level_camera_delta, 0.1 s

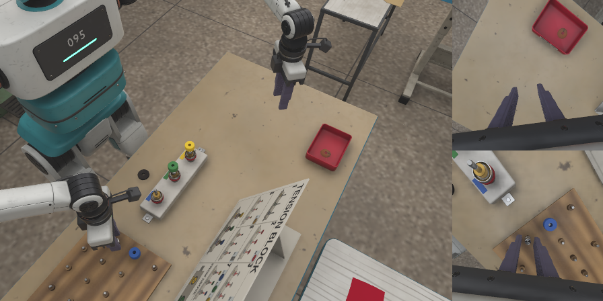R -252 886 324, 0 100 0, 23 0 -97, 27. L 187 786 725, 0 100 0, 21 0 -98, 44. Base. Camera 915, 3 83 56, 100 -3 0

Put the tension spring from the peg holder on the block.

R500501500500500500483 L500500500 B500500500
